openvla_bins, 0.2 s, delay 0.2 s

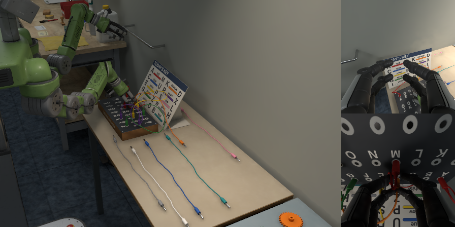R -219 -66 2098, 45 64 62, -46 -43 78, 13, tips 18 -14 146, 18 15 147, -18 5 146, -18 -12 146. L -257 -426 2048, 85 42 32, 9 49 -87, 21, tips 18 18 147, 18 -18 147, -18 -18 147, -18 19 146. Base. Camera 1051, 1 -87 -49

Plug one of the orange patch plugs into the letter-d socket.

128 128 128 128 128 128 26 128 128 128 128 128 128 128 128 128 128 128 128 128 128 127 128 128 128 41 128 128 128 128 128 128 128 128 128 128 128 128 128 128 128
